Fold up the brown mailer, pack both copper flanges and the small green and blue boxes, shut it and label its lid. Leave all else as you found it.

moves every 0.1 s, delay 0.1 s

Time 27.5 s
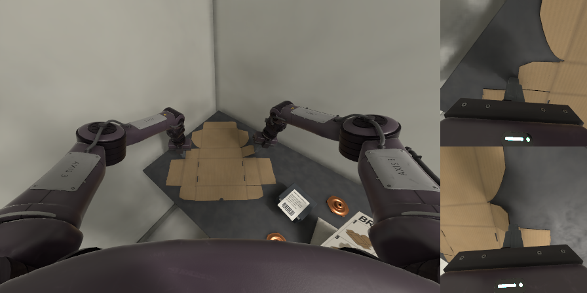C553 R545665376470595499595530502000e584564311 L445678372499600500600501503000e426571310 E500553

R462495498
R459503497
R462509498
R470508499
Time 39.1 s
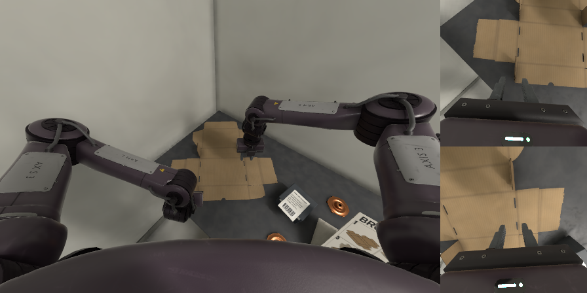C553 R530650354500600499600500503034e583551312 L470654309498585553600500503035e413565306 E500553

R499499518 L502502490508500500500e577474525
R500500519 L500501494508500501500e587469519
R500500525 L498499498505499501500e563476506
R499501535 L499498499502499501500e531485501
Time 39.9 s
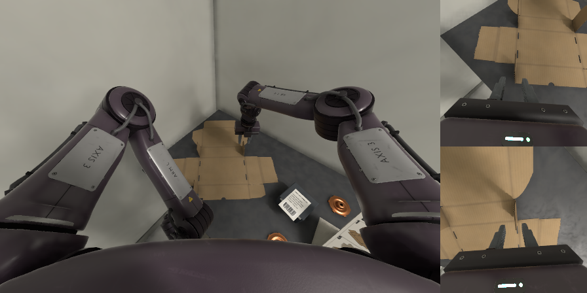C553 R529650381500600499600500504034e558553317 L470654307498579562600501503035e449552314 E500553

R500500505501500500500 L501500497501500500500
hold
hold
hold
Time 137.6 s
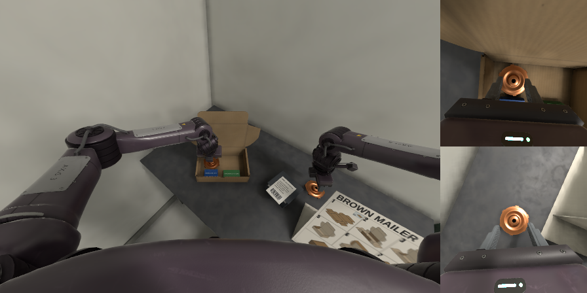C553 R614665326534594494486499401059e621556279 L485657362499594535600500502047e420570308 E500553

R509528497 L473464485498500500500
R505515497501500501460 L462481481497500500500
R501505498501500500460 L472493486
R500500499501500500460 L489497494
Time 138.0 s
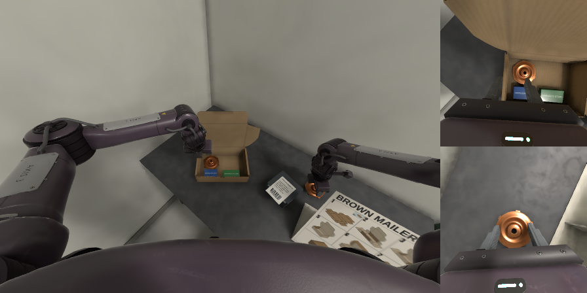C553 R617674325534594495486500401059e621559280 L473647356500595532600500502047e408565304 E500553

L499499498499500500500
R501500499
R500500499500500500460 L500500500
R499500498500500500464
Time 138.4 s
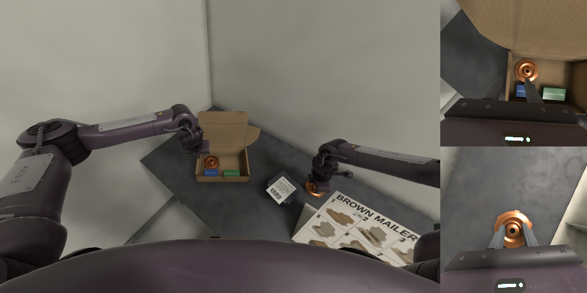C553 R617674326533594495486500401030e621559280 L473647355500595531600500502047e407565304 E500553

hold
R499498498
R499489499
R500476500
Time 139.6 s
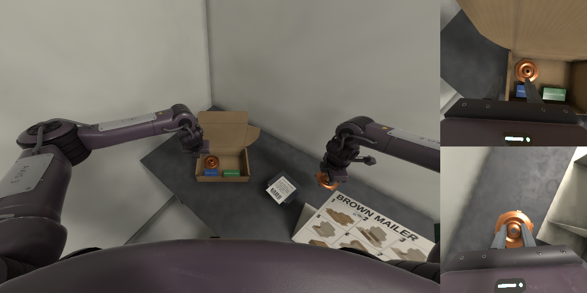C553 R617648326533594495486500401029e625550272 L473647355500595531600500502047e407565304 E500553

R488497506500495500500
R476495512500489500500
R466496517500482499500
R459498521500476499500 L496498498500500500493
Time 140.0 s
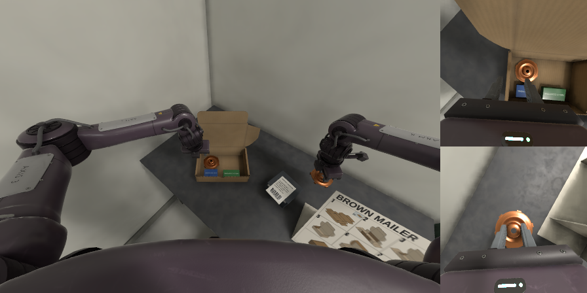C553 R608648331534594501502500400029e622550277 L473647355500595531600500502047e407565304 E500553

R455497523500473500500 L483491495498500500500
R453496523500473501500 L468483491496500500500e479479491
R453494522501472500500 L461481488496500500500e472470487
R453494521501472500500 L459482488496500500500e474475484
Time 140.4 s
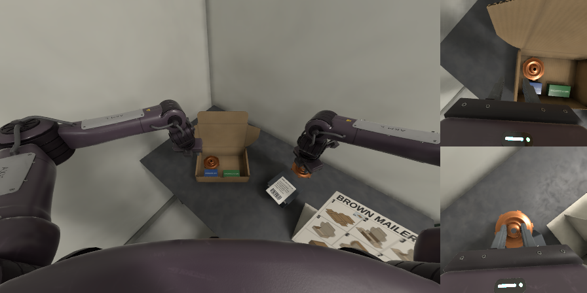C553 R588647341531594514543500410029e616550287 L462641352499596528600500502040e398557299 E500553

R453496519500472500500 L460482488495500500500e475478482
R452498519500472500500 L464482489495500500500e480479483
R451500517500472500500 L478489493e489487490
R451501515500473501500
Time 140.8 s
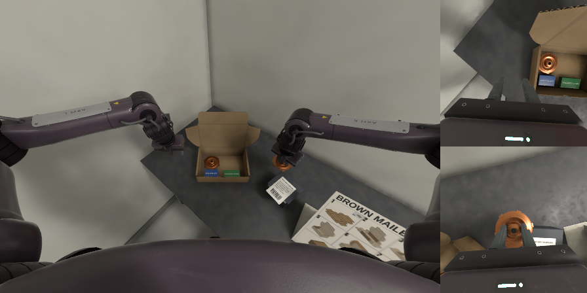C553 R567646350522594526577499437029e608549297 L448635348500598522600500502040e390549292 E500553

R453500514500474501500e480500519
R454500513501474501500e479497518
R452502512501476500500
R450503512500480500500
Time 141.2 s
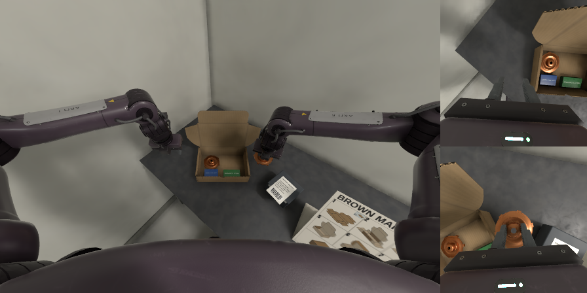C553 R545646355510594532596499471029e598548304 L448633348500598522600500502040e389549291 E500553

R449503512500483501500
R451504512500485501500
R453503512501487500500
R456503510501488500500
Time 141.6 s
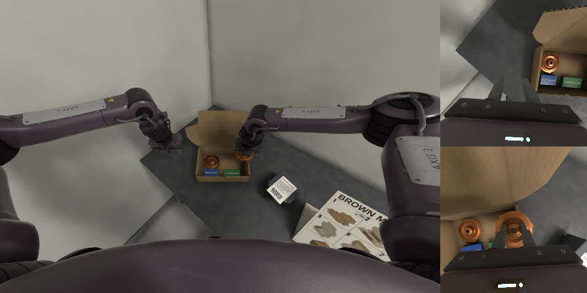C553 R523648361502594533600499495029e584550312 L448633348500598522600500502040e390549291 E500553

R473501505
R492499500500498501500
hold
hold
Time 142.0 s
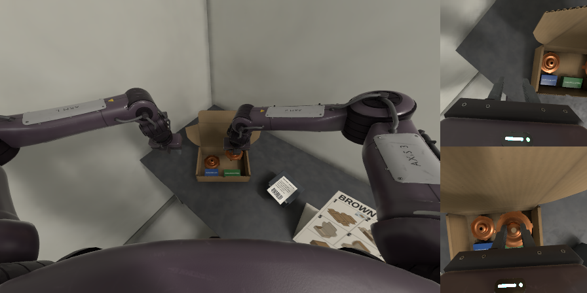C553 R516649362499594534600500501028e579551314 L448633348500598522600500502040e390549291 E500553

hold
hold
R501499499
R502499499 L501499500
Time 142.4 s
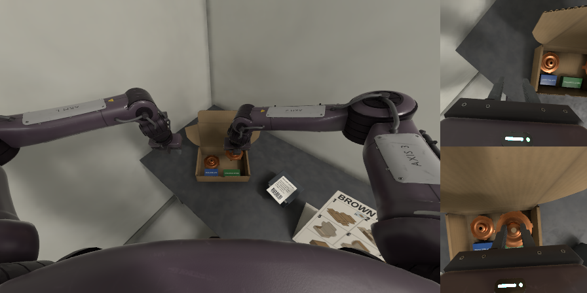C553 R516649362499594534600500501028e579551314 L448633348500598522600500502040e390549291 E500553

hold
hold
hold
L501499498
R501509498
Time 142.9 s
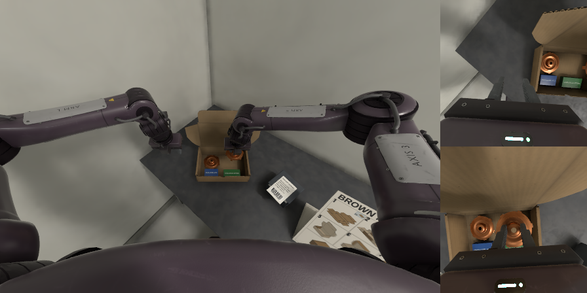C553 R516649362499594534600500501028e579551314 L448633348500598522600500502040e390549291 E500553

R501527498
R500541498
R501544498
R502537498
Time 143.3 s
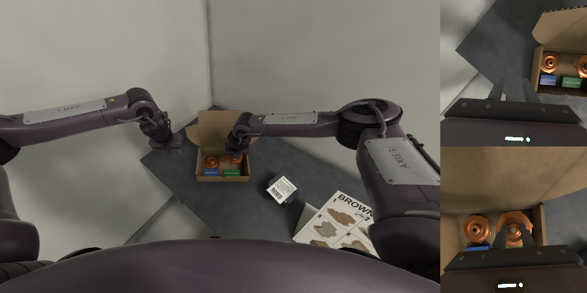C553 R517665362500594533600500501028e576560314 L448633348500598522600500502040e390549291 E500553

R501523498501499500500
R501511498501500500519
R501505497500500500500
hold
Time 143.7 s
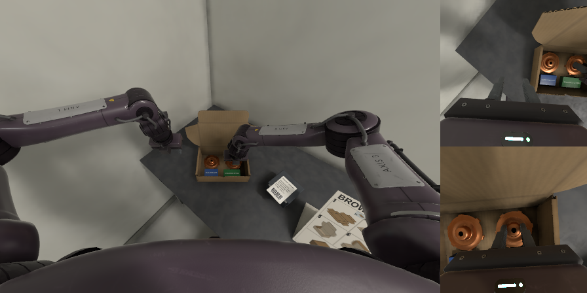C553 R517670363500594535600500501028e575564314 L448633348500598522600500502040e390549292 E500553

hold
hold
hold
R501499499 L501499498500500500500
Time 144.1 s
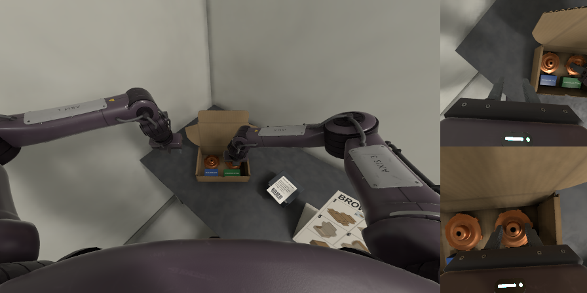C553 R517672362500594534600500502047e575564313 L448633348500598522600500502040e390549292 E500553

hold
hold
R500473500500500500493 L499495501501511498500
R501447500500499500500e512471501 L498491502501522496500
R508441497500495500500e520463498 L496490501502525495500
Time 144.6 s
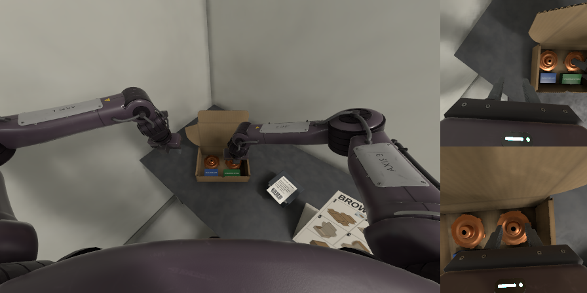C553 R517661362499594534600500502047e578558313 L447632348506597522599497485040e387548288 E500553

R518447494498490500500 L496491501502525495500
R532456491497482501500 L497491502502525495500
R544463489496474501500 L499490503502525495500
R551468488495470501500 L499490504502525496500
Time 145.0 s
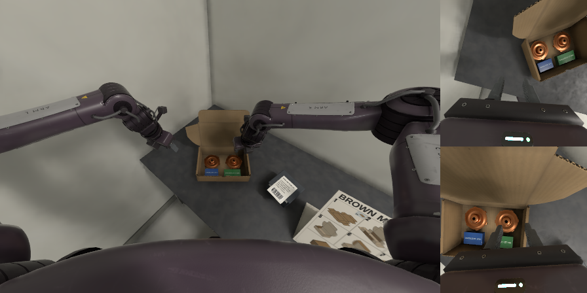C553 R530640359491595529596501529040e597544306 L446627350522596519585491449040e383548282 E500553

R552470488495468501500 L499490505502525496500
R548472490495467501500 L499490510503524495500e503494504
R542473494495467501500 L501489516503524495500
R531476504496467502500 L504490522502525495500
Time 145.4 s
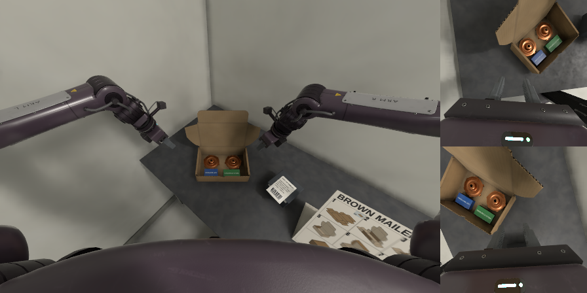C553 R550629356478597514571505571040e611538292 L445624355534593512560489420040e383546284 E500553

R518479514497468502500 L508492527502525495500
R504482529498468502500 L510492532503525495500
R492484540500467503500 L510492534503525495500
R483485543501468503500 L510492533503524495500
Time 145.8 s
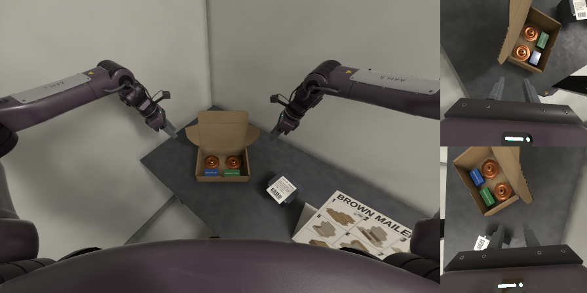C553 R552620370470595497522510597040e601533300 L450620371545589498519488403040e396543297 E500553

R480487540501471503500e428493539 L509491531503522495500e561486536
R486489526501481502500 L506491520503514497500e548489523
R495492508 L502492506502505500500e523496510
R500497497501499500500 Le510501504
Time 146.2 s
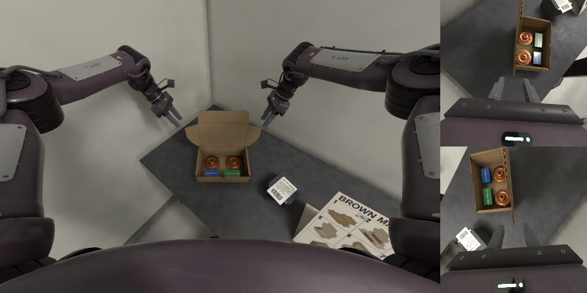C553 R547617379470595490498510600040e581530308 L452617378547588492501490400040e413538305 E500553

L501498495
hold
R500501499
hold
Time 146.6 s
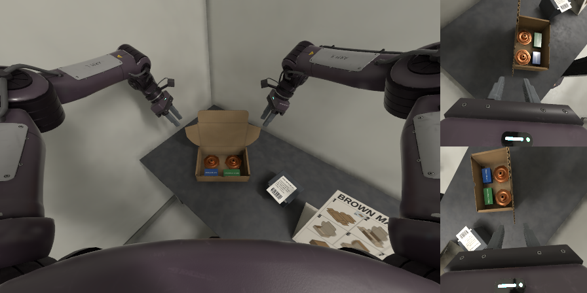C553 R547616380470595491498509600040e581530310 L452617378547588493502491400040e413538307 E500553

L500501498
hold
L500500496
hold
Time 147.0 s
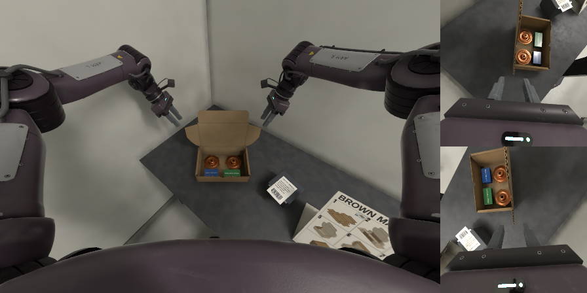C553 R547616380470595491498509600040e581530310 L452617378547588493502491400040e412539306 E500553

hold
hold
R494520496 L509517496
R488537494 L517532494500500499500
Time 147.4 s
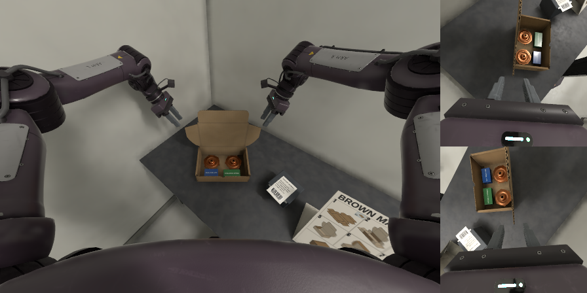C553 R545622379470595491498509600040e581532311 L455623378547588492502490400040e412540307 E500553

R487538494 L518533494
R489528496500500501460 L514523497500500500460
R494515496 L508512497
hold
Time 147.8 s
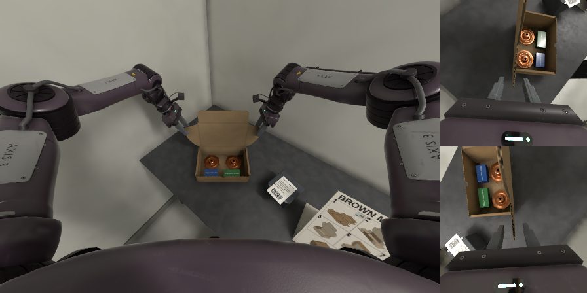C553 R541633378469595490498510600040e580539312 L459631377548588492501490401040e414546308 E500553

R500498497
hold
hold
hold
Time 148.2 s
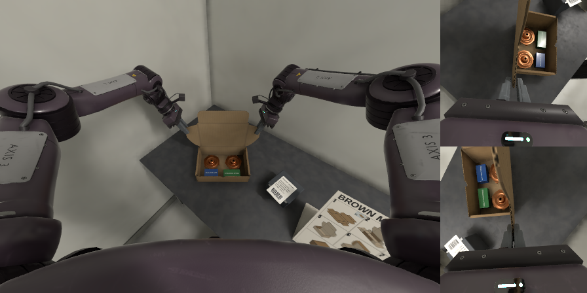C553 R541632378469595491498509600002e580539312 L459631377548588492502490400003e414547308 E500553

hold
R500500497500502499500 L500500497500498500500
R499500492501513498500 L501500491501487501500
R498500486502525497500 L502500484502475502500
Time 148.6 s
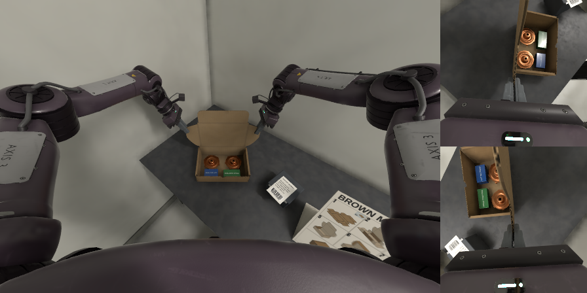C553 R541632377469595494507509599002e584538310 L459631376547588497510491401002e408547305 E500553

R497499483503530498500 L503500480503470502500
R495499483503531498500 L505501479502470501500
R494499484502531499500 L507501481502470501500
R493500485503530500500 L508502482503469500500
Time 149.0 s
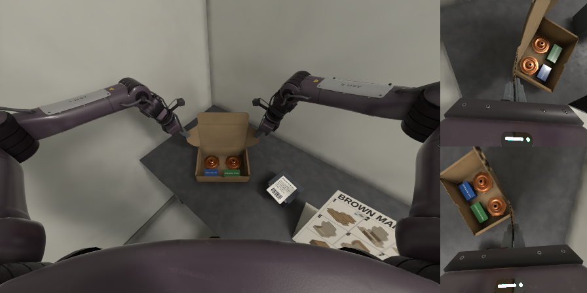C553 R540632371474596513552502586002e599541303 L461631369540589523554497416002e391552293 E500553

R491501485504530500500 L510502483504469500500
R491501484504531500500 L511502484504470500500e498505498
R490502485504530501500e499503501 L512502485504470499500e505503505
R489503486504530502500 L513503486505470498500
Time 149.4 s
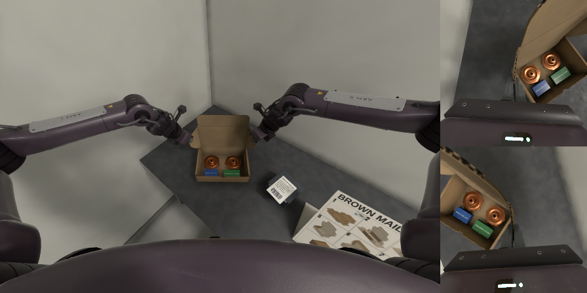C553 R536633365484594531585497552002e604543300 L465631363523586545587502450002e388555290 E500553

R489503487505530502500 L514503487505470498500
R488504487505530503500 L514503488506470497500
R488505490506530504500 L514504490506470496500
R488506491507527504500 L513505491507473496500
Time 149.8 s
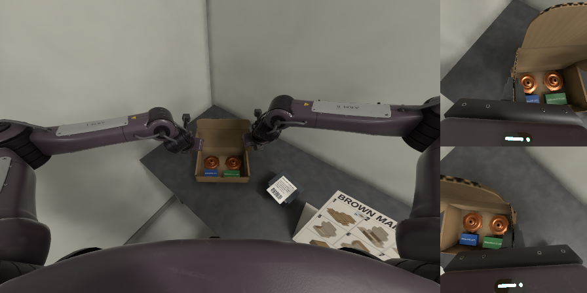C553 R531634360497590545600499508002e599546304 L471633358502581559600501495002e398560299 E500553

R492508489510516503500 L508508489511484497500
R497511487514505501500e498509501 L503512486516495499500
R498513486516500500500e502511499 L501513483517499500500
R498514486516500500500e502514500 L501513483516500500500
